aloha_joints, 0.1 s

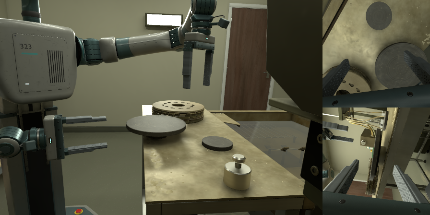R joints 3 32 -41 136 -139 24 -102, 428 41 37, 47 88 0, 0 0 -100, 81. L joints 103 48 -86 95 101 -103 49, 617 310 195, -1 0 -100, 0 -100 0, 128. Torso joints 688. Camera 988 -345 272, -62 76 -22, 77 64 2
[1.798, 0.829, -1.500, 1.650, 1.754, -1.798, 0.849, 1.00, 0.060, 0.554, -0.719, 2.375, -2.431, 0.424, -1.773, 0.63, 0.688]

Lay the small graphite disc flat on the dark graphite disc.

[1.745, 0.740, -1.521, 1.499, 1.689, -1.745, 0.773, 1.00, 0.059, 0.555, -0.720, 2.375, -2.431, 0.422, -1.775, 0.63, 0.688]
